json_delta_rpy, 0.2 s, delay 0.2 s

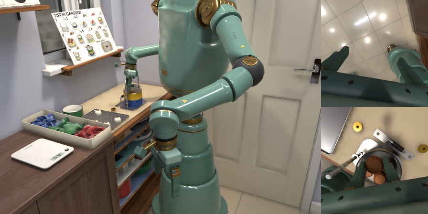R 191 -445 913, 20 -2 -98, -10 -100 0, 38. L 383 524 959, 0 0 -100, 0 -100 0, 110. Base. Camera 660 1142 1489, -36 -84 -40, -91 41 -3

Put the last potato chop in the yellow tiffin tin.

{"right": {"position": {"x": -0.2, "y": -0.9, "z": -18.4}, "grip": 0.31}}
